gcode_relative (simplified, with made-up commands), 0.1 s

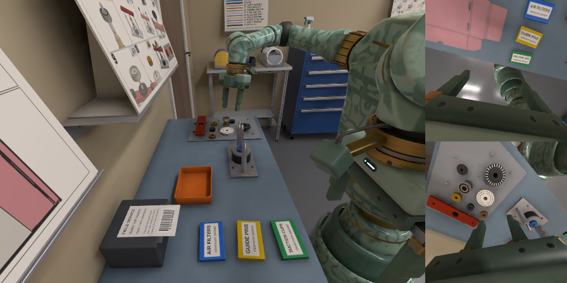R 468 -291 137, 13 16 -98, -78 63 0, 47. L 346 272 188, 0 0 -100, 0 -100 0, 110. Base. Camera 531 438 434, 2 -85 -53, -100 1 -4

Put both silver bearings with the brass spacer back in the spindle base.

T1 G91 G1 X2.8 Y-21.2 Z-11.0 A-2.1 B1.0 C6.7 S48.7
